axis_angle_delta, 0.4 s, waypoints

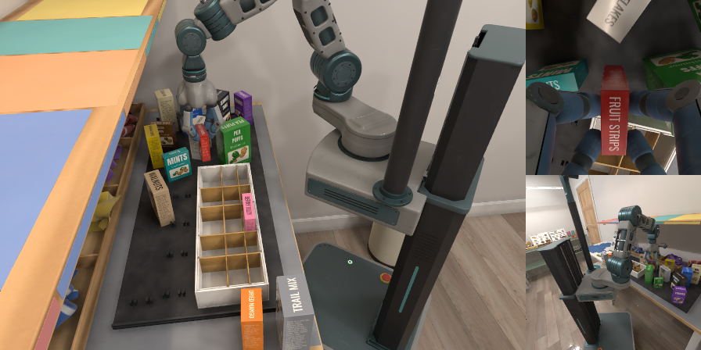R 470 204 157, 2 0 -100, -99 -16 -2, 32, tips 0 -25 156, 28 0 157, 0 27 157, -26 0 156. Base. Camera -158 868 704, 42 -66 -62, -85 -53 -1

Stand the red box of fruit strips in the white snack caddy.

position: -14.1 5.1 3.6; rotation: -0.03 0.04 -1.00 13.2; gripper: 1.7; thumb: 0.0 1.3 -0.6; index: -2.0 0.0 -1.0; middle: 0.0 -2.0 -0.9; ring: 1.9 0.0 -0.9
base: 0.0 0.0 0.0
